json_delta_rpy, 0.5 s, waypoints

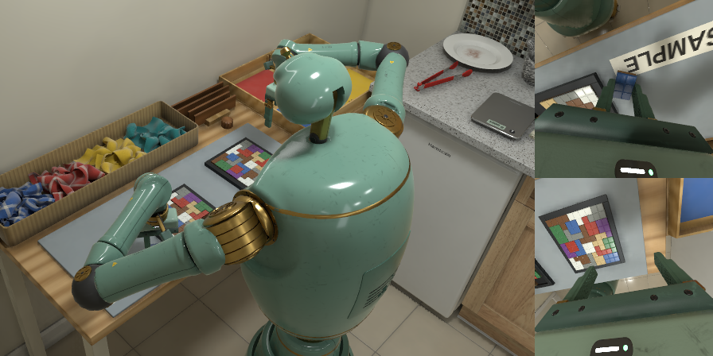R 451 -349 169, 0 0 -100, 0 -100 0, 101. L 384 193 38, -1 0 -100, 55 84 -1, 31. Base. Camera -439 812 1215, 46 -59 -67, -73 -67 9

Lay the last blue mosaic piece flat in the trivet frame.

{"right": {"position": {"x": -0.1, "y": 0.0, "z": 0.1}}, "left": {"position": {"x": 0.2, "y": -25.8, "z": 27.2}, "rotation": {"roll": 0.0, "pitch": -0.3, "yaw": -7.8}, "grip": 0.25}, "base": {"forward": 0.2, "left": 0.2, "turn_left": 0.0}}
